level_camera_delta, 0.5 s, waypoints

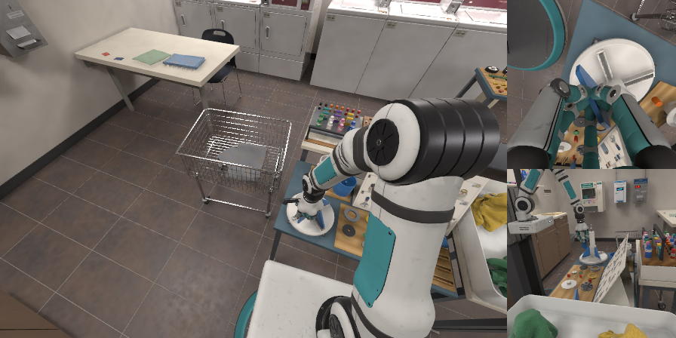R 222 785 380, 8 100 5, 80 -10 59, 12, tips 0 -13 144, 9 -3 146, 9 10 145, -10 11 145, -10 -3 146. Base. Camera 1644, 0 79 62, 100 0 0

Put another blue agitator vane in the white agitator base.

R493531535503527499488t500502499i488505493m491493494r508497496l514503491 B500500500
